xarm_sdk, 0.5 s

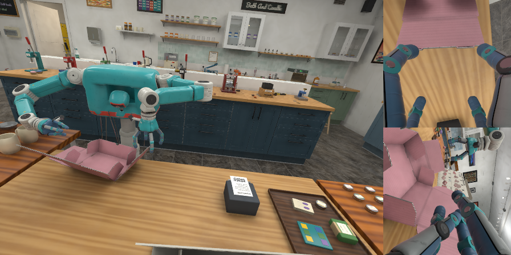R 383 -172 969, 26 97 -4, 82 -20 54, 0, tips 0 17 116, 18 0 131, 0 24 132, -13 0 130. L 459 260 986, 0 0 -100, -90 -44 0, 99, tips 0 57 124, 55 0 124, 0 -55 124, -54 0 124. Base. Camera 1126 427 1387, -91 2 -41, -2 100 9
right.set_servo_cartesian([382.7, -171.9, 968.5, 93.7, -57.0, 162.1])
right.set_gripper_position(0)
right.move_thumb(0.0, 16.5, 116.1)
right.move_index(17.8, 0.0, 130.6)
right.move_middle(0.0, 24.1, 132.0)
right.move_ring(-12.9, 0.0, 129.8)
left.set_servo_cartesian([458.7, 260.1, 986.5, 179.7, 0.0, -63.8])
left.set_gripper_position(665)
left.move_thumb(0.0, 56.8, 123.6)
left.move_index(54.8, 0.0, 123.9)
left.move_middle(0.0, -55.2, 124.2)
left.move_ring(-54.0, 0.0, 123.9)
base.move(0.0, 0.0, 0.0)

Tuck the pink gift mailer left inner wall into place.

right.set_servo_cartesian([382.8, -172.1, 968.4, 93.7, -57.0, 162.1])
right.move_thumb(0.0, 23.2, 110.6)
right.move_index(17.7, 0.0, 130.6)
right.move_middle(0.0, 17.9, 130.9)
right.move_ring(-17.7, 0.0, 130.5)
left.set_servo_cartesian([462.1, 277.0, 935.7, 179.7, 0.0, -60.3])
left.set_gripper_position(707)
left.move_thumb(0.0, 59.5, 123.0)
left.move_index(58.6, 0.0, 123.4)
left.move_middle(0.0, -59.0, 123.6)
left.move_ring(-59.1, 0.0, 123.3)
